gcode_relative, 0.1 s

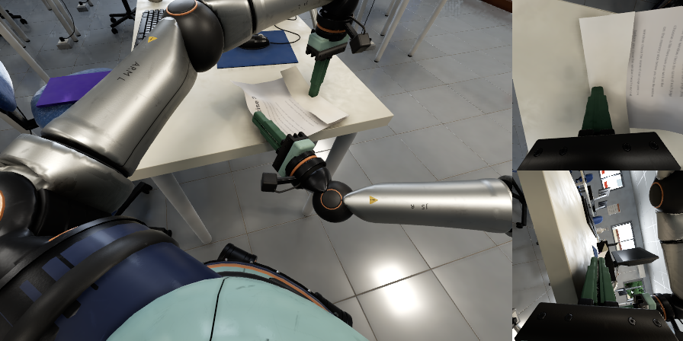R 401 196 776, 48 88 1, 28 -16 94, 2. L 586 135 753, 1 2 -100, -87 49 0, 0. Camera 101 35 1082, 49 27 -83, 49 -87 0

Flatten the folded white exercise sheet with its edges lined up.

T1 G91 G1 X0.0 Y0.0 Z0.0 A0.0 B0.0 C0.0 S0.0
T2 G91 G1 X0.0 Y0.0 Z0.0 A0.0 B0.0 C0.0 S0.2
